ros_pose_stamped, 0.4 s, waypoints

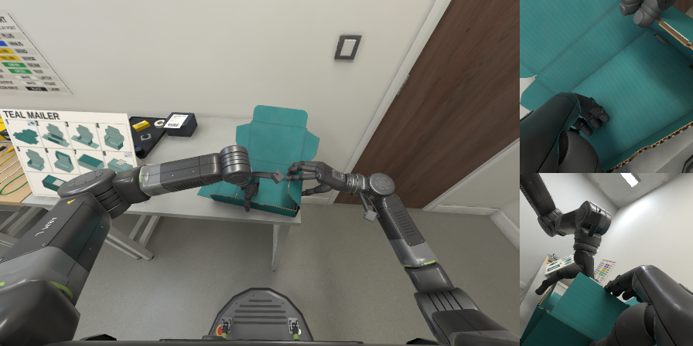R 433 -120 941, 17 78 -61, 14 59 80, 78, tips 15 3 127, 21 94 128, 4 98 126, -13 100 122, -28 100 105. L 418 34 879, -26 6 -96, -94 21 27, 69, tips 15 -4 124, 21 -90 126, 4 -88 125, -13 -84 122, -27 -85 109. Base. Camera 91 -1 1383, 67 1 -75, 1 -100 0
right_pose: {position: {x: 0.4331, y: -0.1202, z: 0.9414}, orientation: {x: 0.100, y: 0.890, z: 0.442, w: 0.048}}
right_gripper: {position: 0.0775}
right_thumb: {thumb_x: 0.0148, thumb_y: 0.0032, thumb_z: 0.1267}
right_index: {index_x: 0.0209, index_y: 0.0936, index_z: 0.1276}
right_middle: {middle_x: 0.0044, middle_y: 0.0978, middle_z: 0.1262}
right_ring: {ring_x: -0.0125, ring_y: 0.1001, ring_z: 0.1218}
right_little: {little_x: -0.0280, little_y: 0.0995, little_z: 0.1049}
left_pose: {position: {x: 0.4183, y: 0.0335, z: 0.8788}, orientation: {x: 0.619, y: -0.774, z: -0.106, w: 0.086}}
left_gripper: {position: 0.0692}
left_thumb: {thumb_x: 0.0148, thumb_y: -0.0045, thumb_z: 0.1240}
left_index: {index_x: 0.0209, index_y: -0.0898, index_z: 0.1255}
left_middle: {middle_x: 0.0041, middle_y: -0.0877, middle_z: 0.1253}
left_ring: {ring_x: -0.0127, ring_y: -0.0836, ring_z: 0.1215}
left_little: {little_x: -0.0275, little_y: -0.0853, little_z: 0.1087}
base: {forward: 0.0000, left: 0.0000, turn_left: 0.000}

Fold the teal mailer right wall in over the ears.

right_pose: {position: {x: 0.4345, y: -0.1155, z: 0.9417}, orientation: {x: 0.101, y: 0.892, z: 0.438, w: 0.048}}
right_gripper: {position: 0.0603}
right_thumb: {thumb_x: 0.0149, thumb_y: 0.0053, thumb_z: 0.1259}
right_index: {index_x: 0.0208, index_y: 0.0904, index_z: 0.1274}
right_middle: {middle_x: 0.0045, middle_y: 0.0966, middle_z: 0.1254}
right_ring: {ring_x: -0.0125, ring_y: 0.0951, ring_z: 0.1218}
right_little: {little_x: -0.0280, little_y: 0.0955, little_z: 0.1069}
left_pose: {position: {x: 0.4162, y: 0.0341, z: 0.8737}, orientation: {x: 0.617, y: -0.774, z: -0.109, w: 0.088}}
left_gripper: {position: 0.0674}
left_thumb: {thumb_x: 0.0150, thumb_y: -0.0068, thumb_z: 0.1244}
left_index: {index_x: 0.0214, index_y: -0.0894, index_z: 0.1252}
left_middle: {middle_x: 0.0041, middle_y: -0.0875, middle_z: 0.1253}
left_ring: {ring_x: -0.0127, ring_y: -0.0834, ring_z: 0.1215}
base: {forward: 0.0003, left: 0.0000, turn_left: 0.000}
